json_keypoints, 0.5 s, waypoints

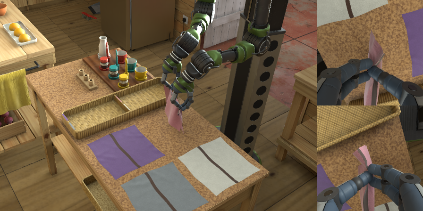R 433 159 170, -2 1 -100, -100 3 2, 0, tips 0 -5 142, 12 5 144, -12 5 144. L 445 316 171, 1 0 -100, 99 -11 1, 0, tips 0 6 142, 12 -5 144, -12 -6 145. Base. Camera 1007 1490 1183, -28 -74 -61, -94 34 3
{"right": {"points": [435.6, 158.0, 290.3, 443.4, 158.5, 170.1, 423.4, 159.2, 170.5], "thumb": [0.0, -4.8, 142.1], "index": [11.5, 5.5, 144.3], "middle": [-11.5, 4.8, 144.1]}, "left": {"points": [444.2, 315.6, 290.5, 455.3, 315.0, 170.6, 435.4, 317.3, 170.4], "thumb": [0.0, 5.6, 142.1], "index": [11.5, -4.7, 144.3], "middle": [-11.5, -5.7, 144.5]}, "base": [0.0, 0.0, 0.000]}

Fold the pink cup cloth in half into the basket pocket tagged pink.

{"right": {"points": [429.3, 128.3, 304.7, 428.1, 129.2, 184.3, 409.1, 135.4, 186.2], "thumb": [0.0, 8.1, 135.1], "index": [11.5, -5.6, 139.2], "middle": [-11.5, -5.8, 139.1]}, "left": {"points": [472.3, 284.9, 300.4, 485.5, 279.9, 180.9, 467.1, 287.9, 180.2], "thumb": [0.0, -6.5, 135.4], "index": [11.5, 5.6, 139.1], "middle": [-11.5, 4.9, 140.0]}, "base": [0.0, -0.1, 0.000]}
